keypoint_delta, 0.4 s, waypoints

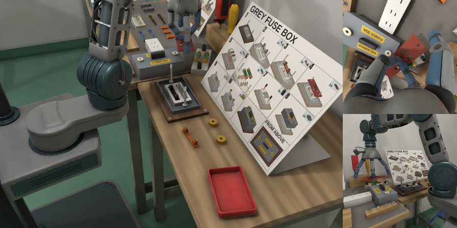R 43 525 1029, 0 100 -1, 100 1 9, 0, tips 0 -8 158, 98 0 156, 0 10 158, -97 0 156. Base. Camera 633, 0 65 76, 100 0 0

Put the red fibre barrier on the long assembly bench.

R511532598502501505502500501t500509496i500500500m500488494r500500500 B500500500
